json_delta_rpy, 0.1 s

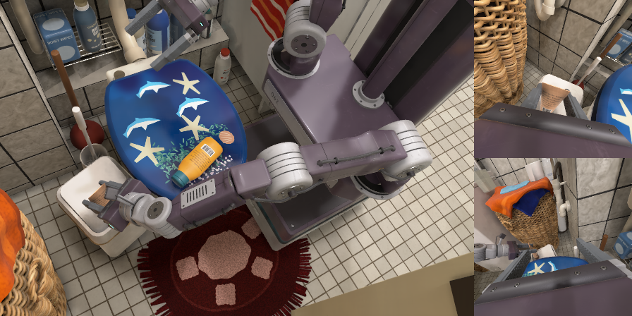R 444 -286 661, 86 9 -50, 7 -100 -5, 110. L 664 -98 428, 39 -67 -63, -86 -51 0, 49. Camera 654 297 1361, -33 -32 -89, -86 49 15

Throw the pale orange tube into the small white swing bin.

{"left": {"position": {"x": 0.2, "y": -0.2, "z": -0.5}, "grip": 0.36}}
